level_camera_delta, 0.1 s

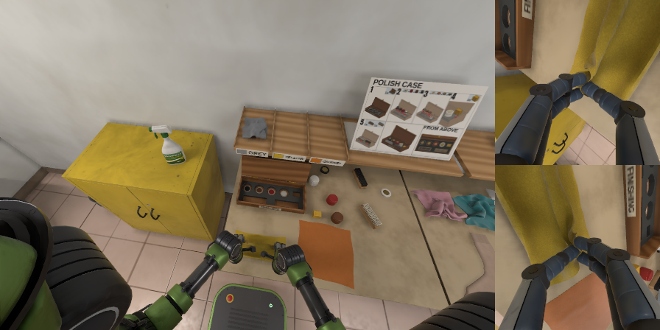R 136 952 228, 3 80 61, 29 -59 76, 0, tips 0 -6 146, 12 4 148, -12 5 147. L -33 953 266, 15 79 59, 5 59 -81, 0, tips 0 15 144, 12 3 145, -12 2 145. Base. Camera 1811, 0 80 60, 100 0 0

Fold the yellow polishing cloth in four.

R499494491515491495501t500511496i500491496m500491497 L499493492516509500500t500493498i500505498m500504498 B500500500
